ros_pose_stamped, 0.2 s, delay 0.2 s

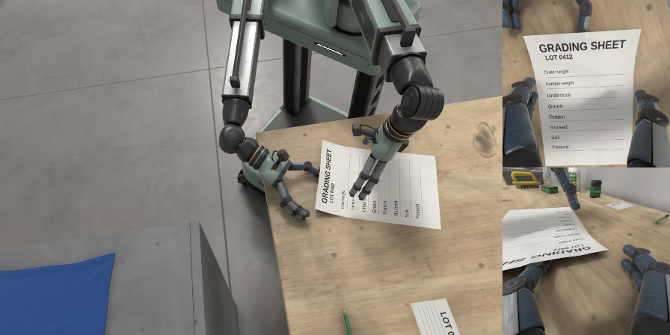R 544 352 919, -10 93 -34, 98 15 10, 106, tips 0 -62 146, 12 61 147, -12 61 147. L 432 418 964, 14 -27 -95, -93 -37 -3, 126, tips 0 81 142, 12 -79 144, -12 -80 143. Camera 968 571 1770, -39 -39 -83, -61 79 -8
right_pose: {position: {x: 0.5439, y: 0.3517, z: 0.9189}, orientation: {x: -0.511, y: -0.639, z: -0.406, w: 0.406}}
right_gripper: {position: 0.1056}
right_thumb: {thumb_x: 0.0000, thumb_y: -0.0618, thumb_z: 0.1457}
right_index: {index_x: 0.0115, index_y: 0.0609, index_z: 0.1466}
right_middle: {middle_x: -0.0115, middle_y: 0.0609, middle_z: 0.1466}
left_pose: {position: {x: 0.4323, y: 0.4181, z: 0.9639}, orientation: {x: 0.817, y: -0.557, z: 0.135, w: 0.071}}
left_gripper: {position: 0.1261}
left_thumb: {thumb_x: 0.0000, thumb_y: 0.0806, thumb_z: 0.1422}
left_index: {index_x: 0.0115, index_y: -0.0794, index_z: 0.1436}
left_middle: {middle_x: -0.0115, middle_y: -0.0798, middle_z: 0.1435}

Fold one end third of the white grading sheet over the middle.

right_pose: {position: {x: 0.5441, y: 0.3516, z: 0.9187}, orientation: {x: -0.512, y: -0.639, z: -0.406, w: 0.407}}
right_thumb: {thumb_x: 0.0000, thumb_y: -0.0616, thumb_z: 0.1457}
right_index: {index_x: 0.0115, index_y: 0.0611, index_z: 0.1464}
right_middle: {middle_x: -0.0115, middle_y: 0.0611, middle_z: 0.1464}
left_pose: {position: {x: 0.3863, y: 0.5192, z: 0.9448}, orientation: {x: 0.821, y: -0.555, z: 0.118, w: 0.061}}
left_thumb: {thumb_x: 0.0000, thumb_y: 0.0811, thumb_z: 0.1419}
left_index: {index_x: 0.0115, index_y: -0.0795, index_z: 0.1435}
left_middle: {middle_x: -0.0115, middle_y: -0.0804, middle_z: 0.1432}
